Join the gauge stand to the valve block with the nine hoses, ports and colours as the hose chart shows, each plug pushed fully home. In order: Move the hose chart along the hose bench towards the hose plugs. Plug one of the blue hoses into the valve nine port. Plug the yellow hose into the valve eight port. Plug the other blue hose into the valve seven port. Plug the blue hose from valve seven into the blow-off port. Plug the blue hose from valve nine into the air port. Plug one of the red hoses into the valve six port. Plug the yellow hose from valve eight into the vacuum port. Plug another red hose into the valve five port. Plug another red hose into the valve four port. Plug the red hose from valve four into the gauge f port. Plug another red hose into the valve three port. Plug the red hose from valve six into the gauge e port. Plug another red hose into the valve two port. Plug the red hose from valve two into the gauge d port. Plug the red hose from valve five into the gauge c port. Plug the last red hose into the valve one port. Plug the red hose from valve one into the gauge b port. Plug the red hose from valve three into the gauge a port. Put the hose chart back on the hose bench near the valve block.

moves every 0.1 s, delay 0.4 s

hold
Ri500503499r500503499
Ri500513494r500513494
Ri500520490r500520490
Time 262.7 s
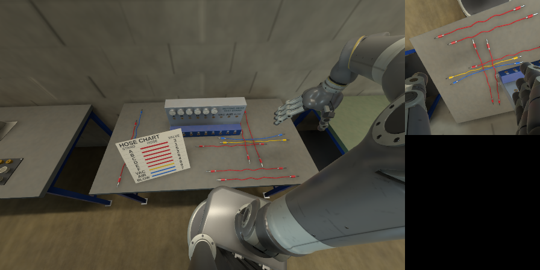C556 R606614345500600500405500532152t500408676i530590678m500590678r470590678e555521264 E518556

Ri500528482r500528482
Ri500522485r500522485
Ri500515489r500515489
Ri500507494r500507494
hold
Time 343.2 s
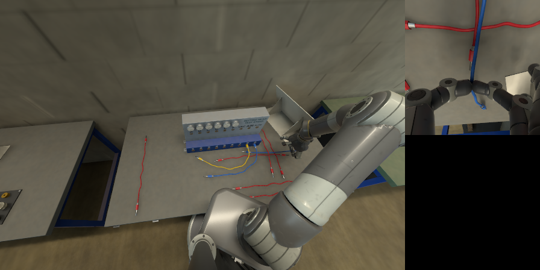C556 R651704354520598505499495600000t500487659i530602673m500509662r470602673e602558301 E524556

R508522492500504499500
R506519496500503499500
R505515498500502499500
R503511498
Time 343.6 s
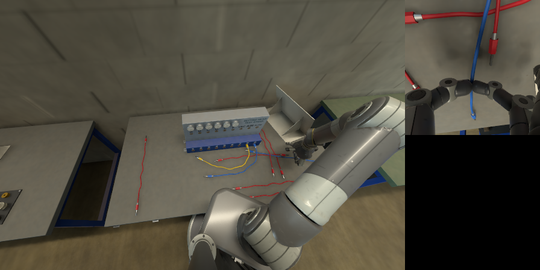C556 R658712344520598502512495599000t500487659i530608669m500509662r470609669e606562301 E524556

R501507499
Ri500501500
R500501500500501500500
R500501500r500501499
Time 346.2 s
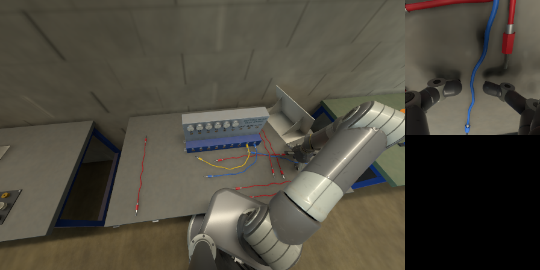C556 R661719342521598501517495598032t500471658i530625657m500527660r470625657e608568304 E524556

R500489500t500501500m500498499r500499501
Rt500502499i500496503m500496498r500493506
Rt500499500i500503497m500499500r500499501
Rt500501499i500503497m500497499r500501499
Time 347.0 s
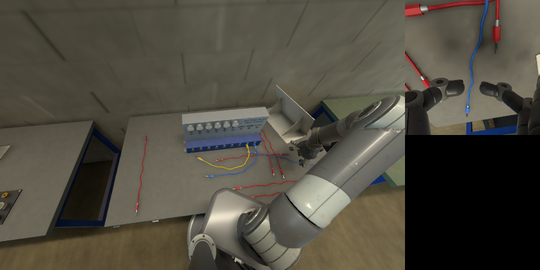C556 R661706342521598502517495598022t500475657i530617663m500521659r470618663e606559298 E524556

R531486494500501501500t500500501m500502501
R539484492500502502500
R546483490501502502500
R550484489501501503500
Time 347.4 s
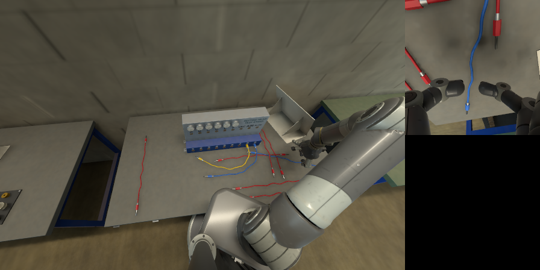C556 R664704341521598501517495598021t500476657i530622659m500520659r470623659e607559296 E524556

R549488489501501505500
R545494490502501506500
R539499490502500507500
R531504492502500507500
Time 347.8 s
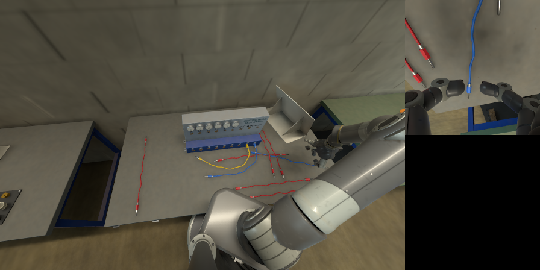C556 R681697338519598501519495598022t500476658i530625657m500522660r470624657e615561289 E524556

R523508494502500507500
R514509497502500505500
R508507498501500503500
R503504499
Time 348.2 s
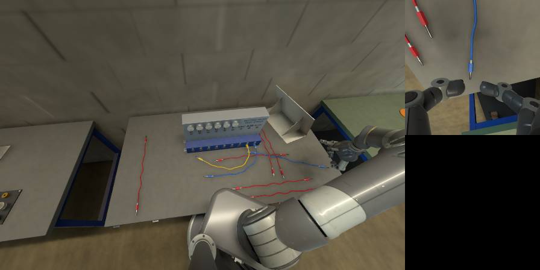C556 R700694334510599503520495598022t500476658i530625657m500522660r470624657e626572282 E524556

hold
hold
hold
R496505502t500502499m500498499
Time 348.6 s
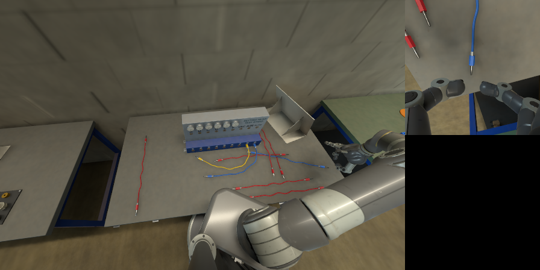C556 R707697332501600505521495598022t500476658i530625657m500522660r470624657e632584280 E524556

R491511503t500506497i500496504m500491496r500496504
R487517504t500502499i500499500m500498499r500500501
R486520504500501500500t500507497i500496503m500491496r500496504
R487523504t500500502i500502498m500502503r500501499
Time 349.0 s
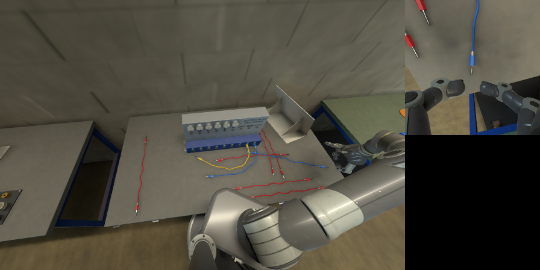C556 R707698332501600505521495598022t500476658i530625657m500522660r470624657e633584280 E524556

R490525504t500502500i500500501m500496500r500500499
R493526503t500498502i500503498m500504503r500503497
R497526502r500504496
R499522501r500505496
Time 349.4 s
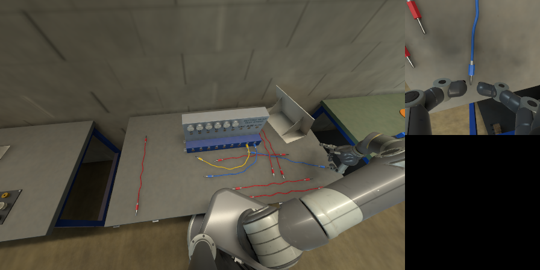C556 R702705333501600505521495598014t500479656i530622659m500517658r470623658e632585281 E524556

R499518501
R500512501r500504496
R500508501r500501499
R500504500
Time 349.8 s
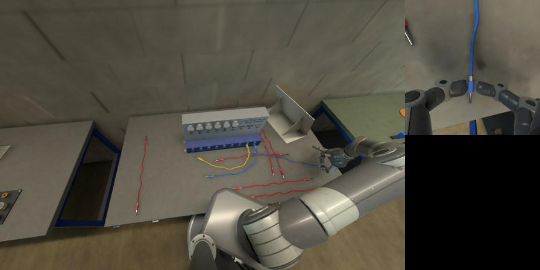C556 R699716335501600505522495598013t500480657i530625657m500517659r470621661e633590283 E524556

hold
Rt500504500m500496500
Rm500495500
hold
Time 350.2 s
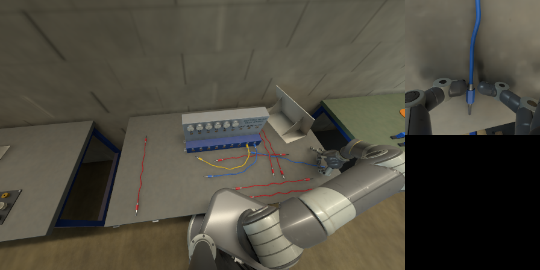C556 R699722335501600505522495598015t500479658i530625657m500518660r470625657e634595284 E524556

Rt500504501m500495500
Rm500495500
Rt500503501m500495500
Rt500501499i500499501m500496498r500499501
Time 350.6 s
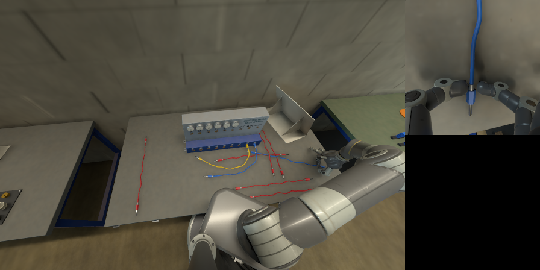C556 R699722335501600505522495598011t500482657i530625657m500516660r470625657e634595284 E524556

Rt500503498i500498502m500494497r500497502
Ri500497503m500493496r500496503
R500498500t500504498i500496503r500496504
R500495500i500497503m500492496r500495504
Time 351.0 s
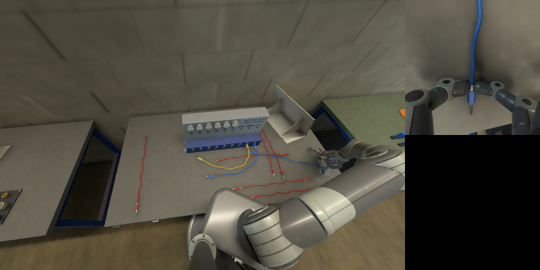C556 R699722335501600505522495598004t500485658i530625657m500512661r470625657e634595284 E524556

R500490500t500505498i500498502r500495504
R500487500i500496503m500491495
R500486500t500506497i500497502m500490495r500497502
R500486500t500506497i500499501m500489494r500497502
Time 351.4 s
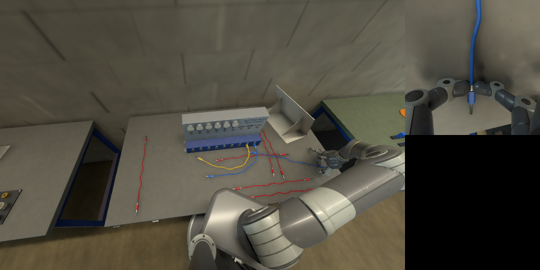C556 R699722335501600505522495598002t500485657i530622660m500511660r470621660e634595284 E524556

R500489500t500507497i500503498r500497502
R500492500t500507496m500488493
R500496500500500501500
Rt500508495m500487492r500498502
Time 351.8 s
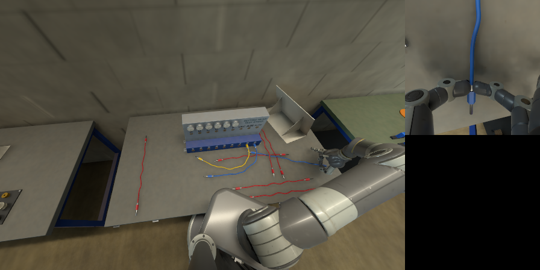C556 R699717335502600505522495597001t500485658i530615665m500510660r470616664e633591283 E524556

hold
Rt500509495i500499501m500485492r500497502
R500498500
R499491502500501499500t500510494i500498501m500484490
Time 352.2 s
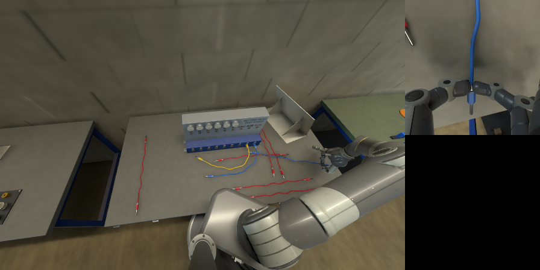C556 R699713335501600505522495597001t500485658i530618663m500510660r470614666e633589283 E524556

R497481504500501498500t500511494m500483490r500499501
R496469507499500497500e491476500
R495460509499500497500t500512494i500502498m500482489r500498501
R495450512498498497500
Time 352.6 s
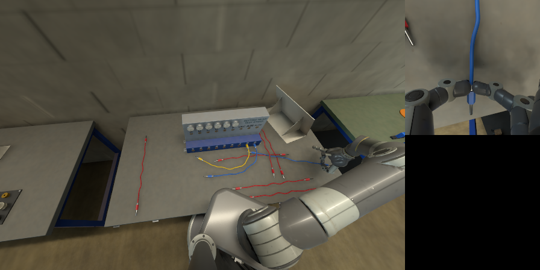C556 R699713335501600505522495597000t500486658i530617663m500509660r470610668e633589283 E524556

R496442514498495497500t500513492i500504497m500480487r500498501
R496439515498492496500
R497439515498490496500t500513492m500479486r500498501
R498440515499489497500
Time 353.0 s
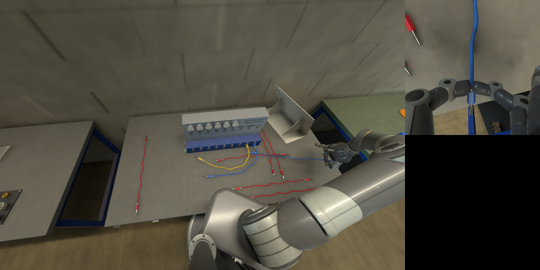C556 R698701338505600505522494597000t500486658i530610669m500509660r470609669e629579283 E524556

R499440515499487497500t500514491i500503498m500477485r500498501
R499440514499486497500
R498440514499485498500t500515491m500476484r500498501
R498441514499484498500
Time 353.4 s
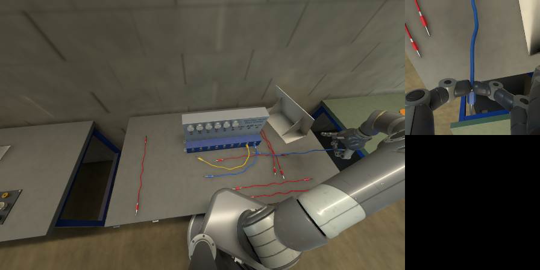C556 R696675344511599503511496599000t500487658i530610669m500509660r470607670e620565284 E524556

R497441512499483498500t500512492m500481487r500499501
R494441510499483498500t500510494i500501499m500484490r500501500
R489441508500482499500t500508496i500502498m500487493r500503498
R478448503499481500500t500506497i500503497m500490495r500505497
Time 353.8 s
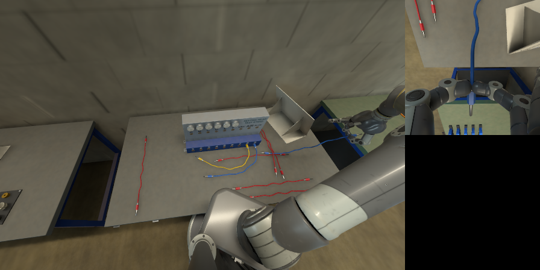C556 R696648351515599505489496599000t500487658i530613667m500509660r470605671e614556283 E524556

R467458496498480501500t500503498i500506496m500494497r500507496
R454477492498480501500t500504497i500508494r500507495e476471477
R446499488497481502500t500505497i500508494m500493496r500506496
R444516487497483502500
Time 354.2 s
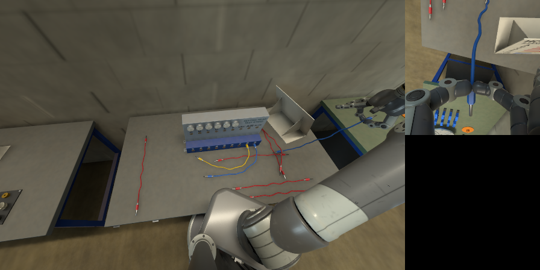C556 R693622355516598509463498593000t500487658i530612668m500509661r470606671e609551282 E524556

R444524489498484502500t500506497m500491495
R445529489498485502500
R447531489498486502500t500507496m500490494r500499501
R449532490498487501500
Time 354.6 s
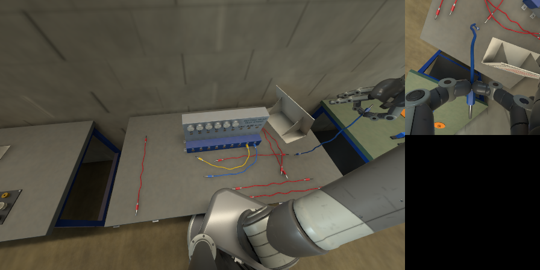C556 R674611352513599510436500577000t500486659i530618663m500509661r470613666e598538273 E524556

R449533492498487501500t500508496i500499500m500488493r500498501
R449534492498487501500
R449535492499487501500t500509495m500487492
R450536492499488501500i500502498m500486491r500499501
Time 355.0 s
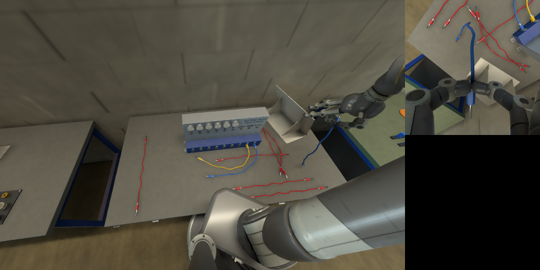C556 R650623347509599510420501560000t500486659i530619662m500509661r470616664e585529265 E524556

R451537493498488501500
R452537494498488501500t500510494i500504497m500484490r500498502
R452538494499489501500
R453539494499490500500t500511493m500483489
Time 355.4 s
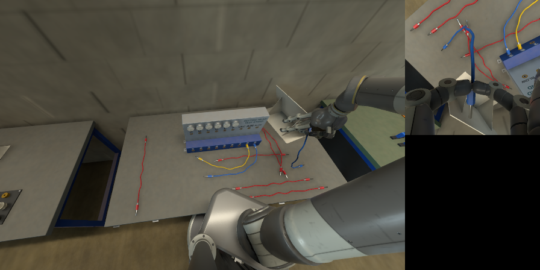C556 R627639344507599509410502543000t500487659i530614666m500509661r470613666e576525262 E524556

R453540494499490500500
R455541496498491500500t500512493i500502498m500482488
R456543497498492500500
R460544500498493500500t500512492i500501499m500480487
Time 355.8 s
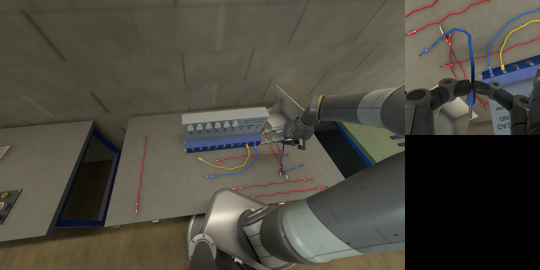C556 R605656341505600508403502526000t500487659i530613667m500509661r470612667e573525264 E524556

R464544503498495500500e510519541
R471546508498497500500t500513491m500479485r500499500e508525548
R477550513498497500500e501531555
R484549517498496499500t500514491i500503498m500477485r500498501e496534553
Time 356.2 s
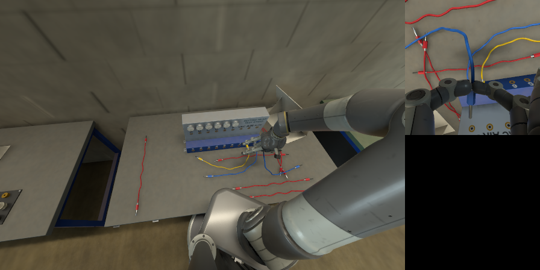C556 R585674339504600505401504512000t500487659i530613667m500509661r470612668e576528274 E524556

R490544519498495499500m500477484r500496503
R495535517499495499500t500515490m500476483r500495503
R498527513500496499500
R499518509500497500500t500516489i500499500m500475482
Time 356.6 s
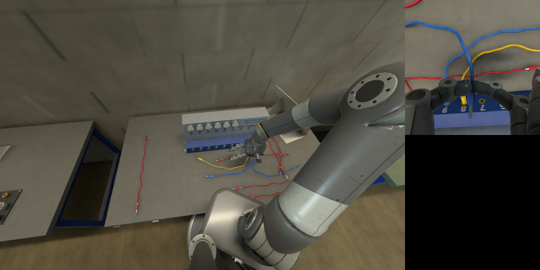C556 R572696342504600502400504506000t500487659i530611668m500509661r470610668e578539296 E524556

R500510506500498500500m500474481r500498501
R500504503t500517489r500498501
R500501501501499500500i500493504r500495503
Rt500513491i500492505m500479485r500492504
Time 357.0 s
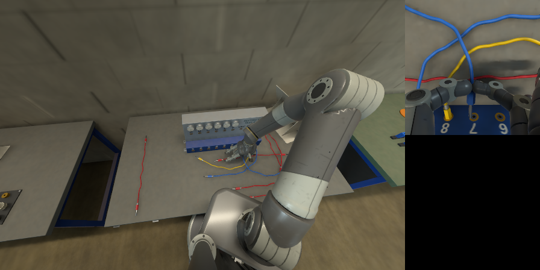C556 R568712349506600499400506499000t500487659i530614666m500509661r470606671e577553312 E524556

Rt500512493i500492505m500481488r500492504
Rt500511493i500492505
R500500504497498500500t500510494i500492504m500484490r500497501
R500501509492496501500t500508495m500486492r500498501
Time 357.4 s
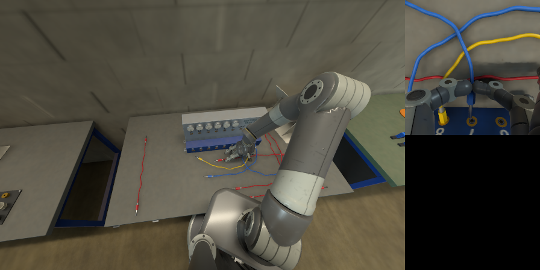C556 R568715351505600499400505496000t500487659i530611667m500509661r470603672e577555315 E524556

R500502510493497501500t500509494i500496502m500485491
R499501508t500510494i500496502m500484490
R498499506500499500500t500508495i500496502m500487492r500499501
R499498505502498500500t500506496i500497501m500489494r500499500
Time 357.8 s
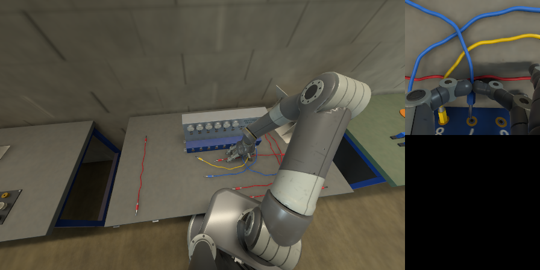C556 R569715352506600498400505495000t500487659i530601674m500509662r470596676e578556315 E524556

R501497503507496500500
R500493502512492500500m500490494
R499493501513490501500t500505497i500503499m500492495r500503499
R499496501512492501500i500507497r500508497
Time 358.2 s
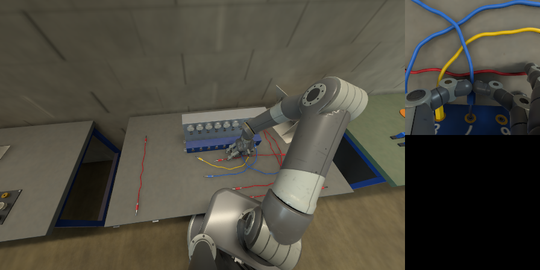C556 R568716355505600492401504491000t500487659i530595676m500509662r470595677e582560317 E524556

R500498502511493501500i500509496m500491495r500509496
R498498501509493501500t500507495i500508496m500490494r500508496
R498499502507494501500i500506497m500489494
R499498507505496500500t500508495i500504498r500504498e458500508
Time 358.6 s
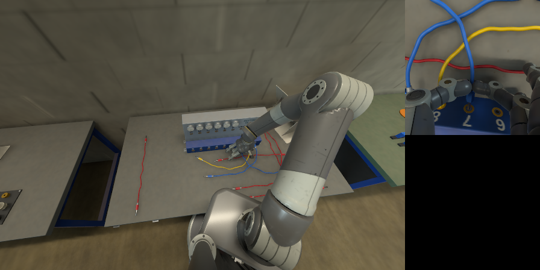C556 R568714357505600507402506481000t500486659i530594677m500509662r470594676e578554314 E524556

R499498511503498500500t500509494i500502499m500488493e479501505
R497499514t500510494r500500499e501502502
R497500517m500487492r500499500e514503500
R497499519t500511493m500486491r500498501e519503499
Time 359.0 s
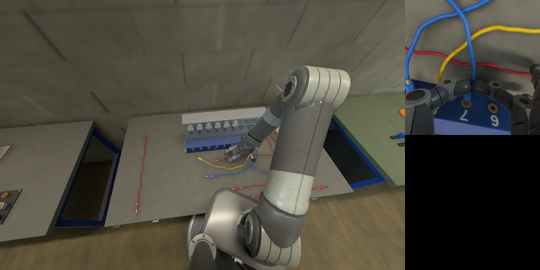C556 R568714357501598520404507473001t500485660i530604672m500509661r470604672e561551316 E524556

R496498521i500499500m500485491r500497502e520503499
R496498521e518503499
Rt500511492i500497501m500483490r500495502e512502498
R497498512502498500500t500512492i500495503m500482489r500495502
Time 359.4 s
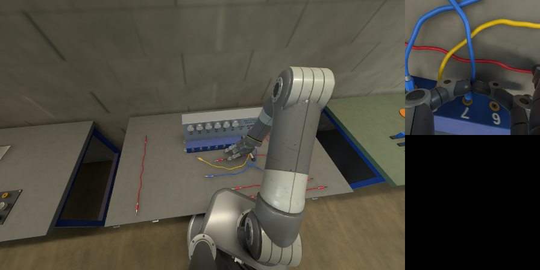C556 R568714360501598522404507472001t500485660i530606671m500509661r470604671e558552318 E524556

R498499507i500493504r500495502
R499499504e483499503
R499499504e489500502
Ri500497501r500498501
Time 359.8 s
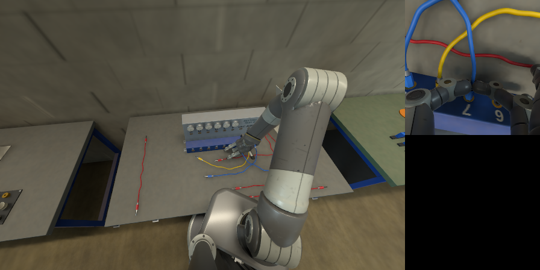C556 R568714363501598521404507473001t500486660i530604672m500510661r470601673e564553318 E524556

hold
hold
Ri500497501
hold
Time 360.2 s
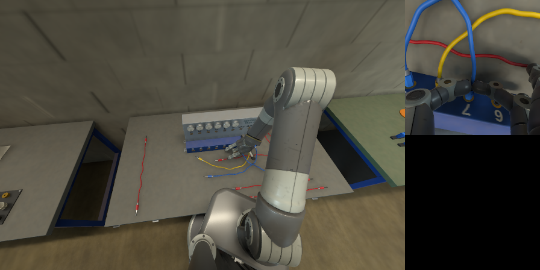C556 R568714362501597523404507472001t500486660i530599675m500510661r470597675e559552318 E524556

hold
hold
R499499504
hold
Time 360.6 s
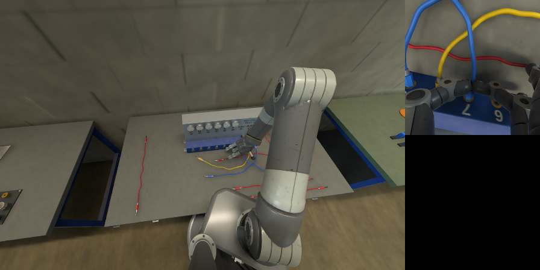C556 R568714362501597523404507472001t500486660i530597675m500510661r470595676e559552318 E524556

hold
hold
hold
Rt500509494i500505498m500487492r500506497
Rt500502496i500516491m500498496r500519490
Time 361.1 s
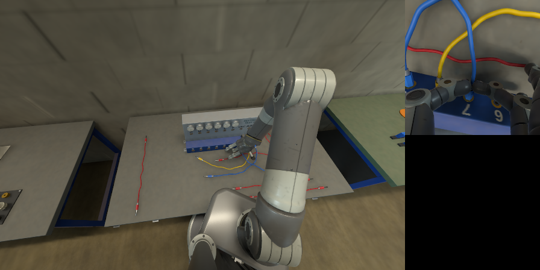C556 R568714362501597523404507472001t500486660i530596675m500510661r470595676e559552318 E524556

Rt500496498i500522487m500506498r500519489
Rt500495498i500520487m500508499r500520487
Rt500495498i500515489m500509500r500513490
Rt500495499i500508493m500504501r500510492
hold
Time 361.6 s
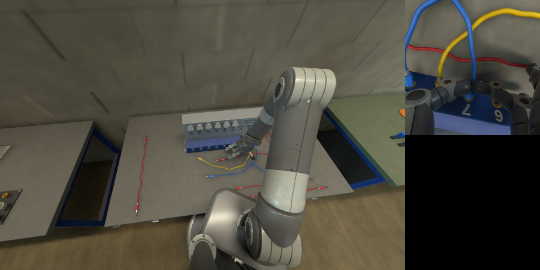C556 R568714362501597523404507472001t500486660i530601673m500510661r470602673e559552318 E524556

Rt500498500
R501498499t500500501i500504497
R500495499t500501501
R500491498i500503497
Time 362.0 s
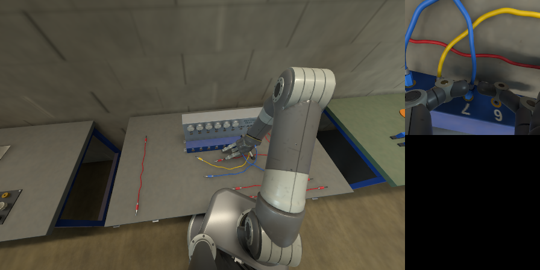C556 R568714363501597523405508471013t500481657i530622659m500518660r470622659e558552318 E524556

R501488496i500501499
R507485492499505500500
R514483487498510501500t500497500m500504500
R522479485498515501500t500495500m500505500
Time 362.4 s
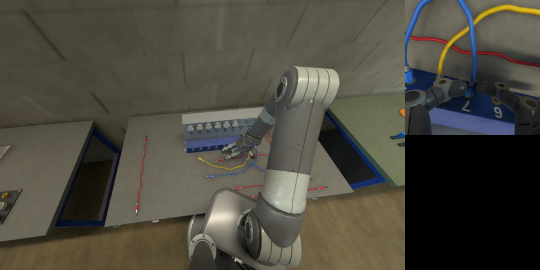C556 R568713363501597523405508471014t500480658i530624658m500518660r470624657e560551316 E524556

R528477484497518501500m500504500e528486469
R535477483497521502500
R542478483497524502500t500499500
R547480483497525502500
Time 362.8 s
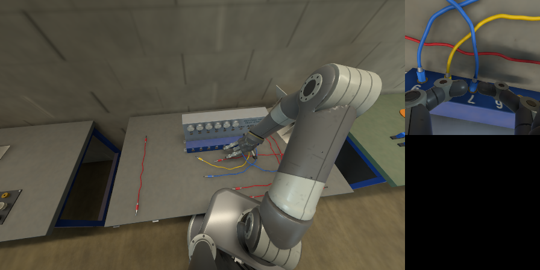C556 R571706359503598522403507478014t500480658i530625657m500518660r470624657e573547308 E524556

R548483484497524503500
R550486485497523503500
R552488484497523503500
R553490483498523503500
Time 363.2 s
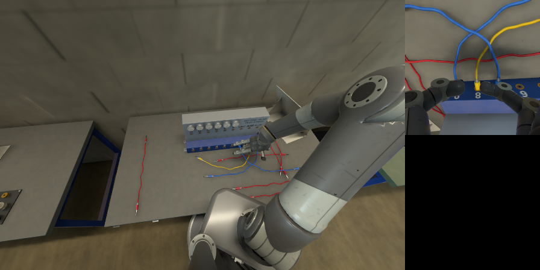C556 R586695352507598517401505510022t500476658i530625657m500522660r470625657e583540294 E524556

R552493483498523503500
R553496484498522503500
R554499484499522503500
R554503483499522503500
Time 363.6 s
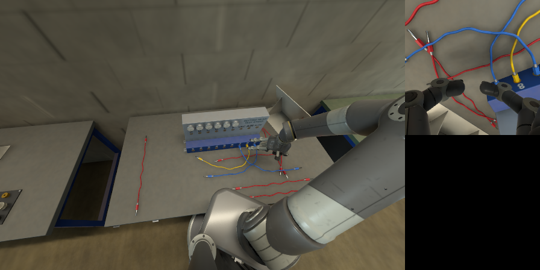C556 R608689345507599510411502545023t500476658i530625657m500522660r470625657e593539282 E524556

R553506483499522503500
R547512485500520503500
R539516488501518503500
R529517491501515502500
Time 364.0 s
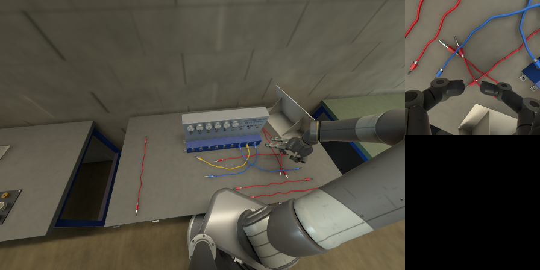C556 R632687337505600506432499573023t500476658i530625657m500522660r470625657e602542275 E524556

R520516494500512502500
R512513496500508501500
R508509498501505500500
R504504498501503500500
